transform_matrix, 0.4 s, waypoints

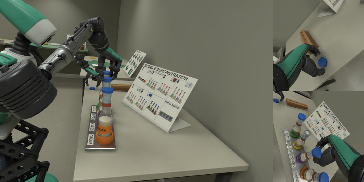R 457 -106 1049, 0 0 -100, 77 64 0, 34, tips 15 21 124, 23 69 126, 6 70 125, -10 43 56, -22 41 51. L 408 484 835, 0 0 -100, -98 18 0, 56, tips 15 -11 124, 24 -82 125, 6 -83 125, -10 -40 66, -21 -39 60. Base. Camera 385 -835 1231, 26 92 -30, 96 -24 12
right matrix: -0.641 0.768 0.003 0.457 0.768 0.641 -0.001 -0.106 -0.003 0.002 -1.000 1.049; gripper: 0.034; thumb: 0.015 0.021 0.124; index: 0.023 0.069 0.126; middle: 0.006 0.070 0.125; ring: -0.010 0.043 0.056; little: -0.022 0.041 0.051
left matrix: -0.178 -0.984 -0.002 0.408 -0.984 0.178 0.000 0.484 0.001 0.002 -1.000 0.835; gripper: 0.056; thumb: 0.015 -0.011 0.124; index: 0.024 -0.082 0.125; middle: 0.006 -0.083 0.125; ring: -0.010 -0.040 0.066; little: -0.021 -0.039 0.060
base: 0.000 0.000 0.000

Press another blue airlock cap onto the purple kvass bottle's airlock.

right matrix: -0.642 0.766 0.002 0.457 0.766 0.642 0.000 -0.105 -0.001 0.001 -1.000 1.048; gripper: 0.019; thumb: 0.018 0.047 0.117; index: 0.022 0.055 0.122; middle: 0.006 0.060 0.122; ring: -0.010 0.044 0.055; little: -0.021 0.040 0.052
left matrix: -0.178 -0.984 -0.001 0.408 -0.984 0.178 -0.001 0.484 0.001 0.001 -1.000 0.835
